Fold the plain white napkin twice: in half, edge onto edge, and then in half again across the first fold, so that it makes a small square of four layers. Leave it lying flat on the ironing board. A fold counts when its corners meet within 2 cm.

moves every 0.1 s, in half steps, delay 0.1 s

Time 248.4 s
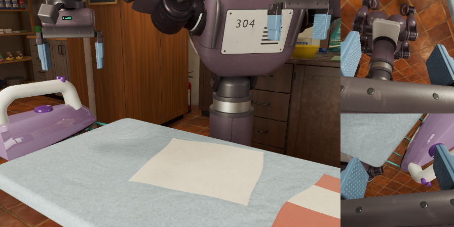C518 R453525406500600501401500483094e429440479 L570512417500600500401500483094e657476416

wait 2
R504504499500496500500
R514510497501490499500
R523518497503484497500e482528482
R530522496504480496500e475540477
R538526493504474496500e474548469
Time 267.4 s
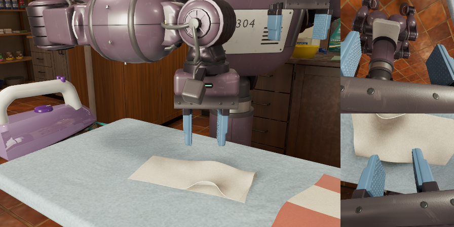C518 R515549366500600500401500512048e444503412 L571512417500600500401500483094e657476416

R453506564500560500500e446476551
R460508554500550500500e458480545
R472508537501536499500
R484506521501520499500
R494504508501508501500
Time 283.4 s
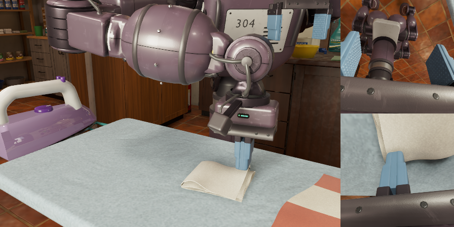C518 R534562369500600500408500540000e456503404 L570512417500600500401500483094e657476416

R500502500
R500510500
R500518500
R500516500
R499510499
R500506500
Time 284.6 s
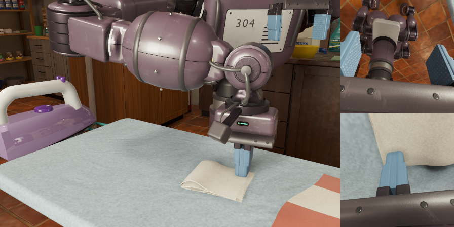C518 R534566369500600500408500540000e456505404 L570512417500600500401500483094e657476416

R500470500
R499452501500500500540
R499430510500500500540
R499418518500500500540
R496414533500500500540
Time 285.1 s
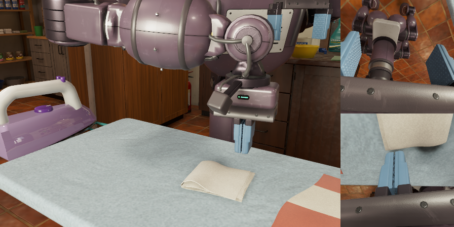C518 R534553370500600500408500540008e455500404 L570512417500600500401500483094e657476416

R496422544503500500540e483454511
R496444538503500500540
R497466528500498500540
R497486514500498500532
hold
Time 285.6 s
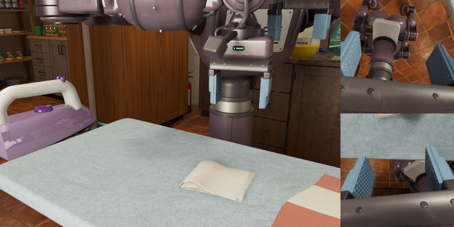C518 R533537379500600500408500539080e451490407 L570512417500600500401500483094e657476416

hold
hold
hold
hold
hold
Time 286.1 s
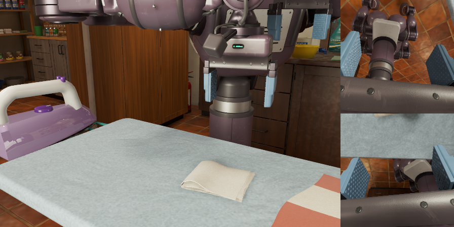C518 R533537379500600500408500539090e451490407 L570512417500600500401500483094e657476416

hold
hold
hold
hold
hold
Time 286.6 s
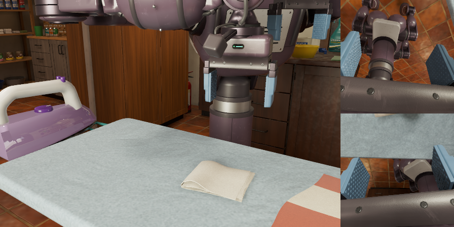C518 R533537379500600500408500539090e451490407 L570512417500600500401500483094e657476416

done
